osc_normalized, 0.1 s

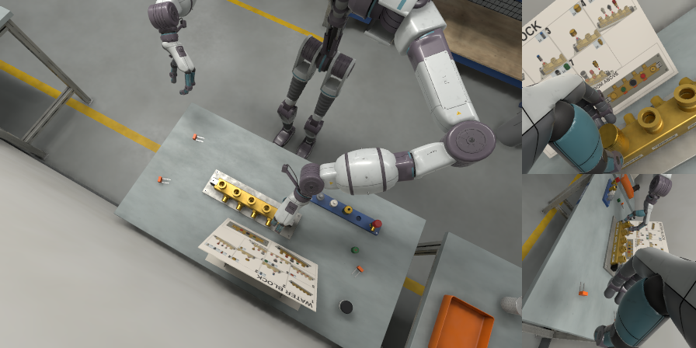R 523 -398 204, 49 -9 -86, 18 98 0, 48, tips 22 24 153, 30 92 155, 6 92 154. L 719 248 98, 0 -1 -100, -100 -6 0, 44, tips 21 -25 153, 34 -90 154, 9 -90 154. Camera 925 260 1219, -26 -15 -95, -56 83 2

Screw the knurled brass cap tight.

[0.000, 0.000, 0.000, 0.000, 0.000, 0.000, 0.20, 0.000, 0.000, 0.000, 0.000, 0.000, 0.000, 0.000, 0.000, 0.000, 0.001, 0.004, -0.005, -0.013, 0.003, 0.309, 0.25, 0.000, 0.000, 0.000, 0.000, 0.000, 0.000, 0.000, 0.000, 0.000]
